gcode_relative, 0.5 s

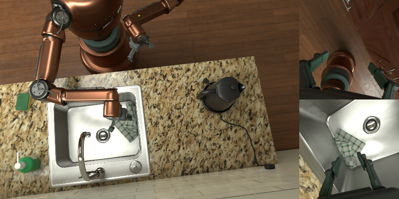R 634 -424 885, 8 6 -99, -81 -57 -10, 61. L 430 -33 801, 0 0 -100, 0 -100 0, 138. Camera 852 -467 2238, -12 16 -98, 79 62 0

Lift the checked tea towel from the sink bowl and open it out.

T1 G91 G1 X21.7 Y-6.8 Z-50.6 A-0.1 B0.3 C0.1 S22.4
